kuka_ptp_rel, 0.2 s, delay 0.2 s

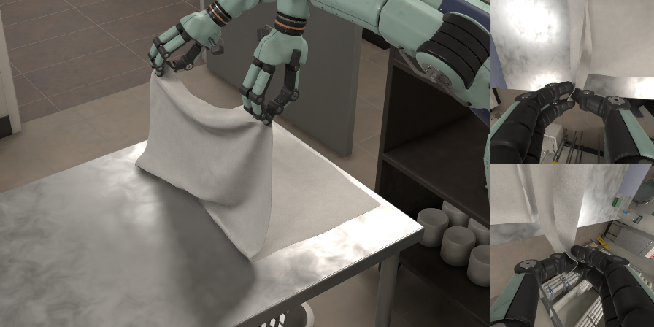R joints 3 58 11 44 -25 40 -56, 971 -198 271, 71 24 -66, 42 61 67, 0, tips 0 -9 174, 15 6 173, -15 7 174. L joints -9 42 33 71 158 -105 -57, 678 86 340, 21 21 -96, -68 -67 -29, 0, tips 0 8 174, 15 -7 174, -15 -5 173. Torso joints 584. Camera 483 1478 1191, 14 -81 -57, -99 -17 0

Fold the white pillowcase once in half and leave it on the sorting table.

R: PTP_REL {A1 -0.50, A2 0.30, A3 -0.01, A4 0.30, A5 0.48, A6 -4.04, A7 1.84}
L: PTP_REL {A1 0.20, A2 0.15, A3 -0.01, A4 -0.60, A5 -0.01, A6 -0.19, A7 -0.49}
